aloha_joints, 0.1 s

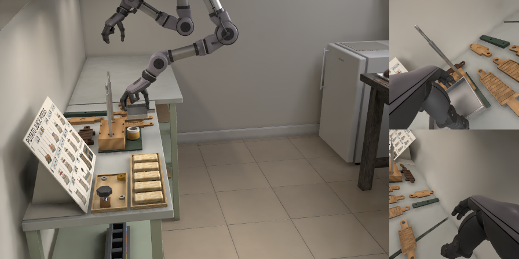R joints -10 -2 134 13 -91 -22, 380 -219 329, 0 0 -100, 90 43 0, 68, tips 15 5 124, 24 88 125, 5 88 126, -11 40 66, -27 37 59. L joints -31 8 108 5 -40 4, 291 310 132, 0 -1 -100, -100 0 0, 79, tips 15 0 125, 25 -94 126, 5 -94 125, -12 -43 55, -28 -40 51. Torso joints 710. Base. Camera 286 2151 757, -12 -92 -37, -99 14 -2
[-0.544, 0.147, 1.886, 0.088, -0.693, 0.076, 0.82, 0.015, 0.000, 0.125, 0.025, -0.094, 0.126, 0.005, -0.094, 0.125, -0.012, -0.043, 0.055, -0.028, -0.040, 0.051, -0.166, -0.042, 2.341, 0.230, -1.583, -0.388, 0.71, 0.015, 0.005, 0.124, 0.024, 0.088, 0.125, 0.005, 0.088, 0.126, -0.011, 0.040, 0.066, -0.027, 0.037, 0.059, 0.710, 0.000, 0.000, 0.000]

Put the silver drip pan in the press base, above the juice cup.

[-0.512, 0.172, 1.859, 0.108, -0.698, 0.081, 0.67, 0.017, -0.033, 0.122, 0.024, -0.077, 0.126, 0.005, -0.076, 0.123, -0.012, -0.043, 0.056, -0.027, -0.040, 0.051, -0.163, -0.046, 2.339, 0.228, -1.584, -0.390, 0.71, 0.015, 0.005, 0.124, 0.025, 0.089, 0.125, 0.005, 0.088, 0.126, -0.011, 0.040, 0.066, -0.027, 0.037, 0.059, 0.710, 0.000, 0.000, 0.000]
